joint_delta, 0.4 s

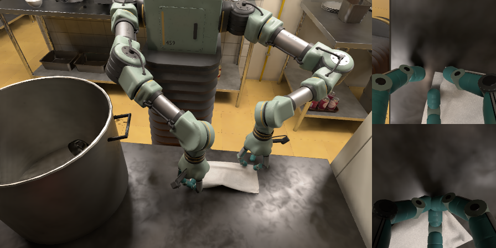R joints 89 -10 -118 54 -96 79 10, 549 86 19, 0 0 -100, -88 -48 0, 0, tips 0 -10 143, 6 -1 141, -3 4 141. L joints 75 56 -94 111 -132 93 70, 437 294 15, 0 0 -100, 76 65 0, 27, tips 0 22 146, 19 -10 146, -19 -11 146. Torso joints 447. Camera 960 82 693, -72 -4 -70, -9 100 3

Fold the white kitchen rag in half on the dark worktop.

R501501500502500500502522t500522485i475490479m523485479 L478498524510483516628479t500499500i500500500m501501500
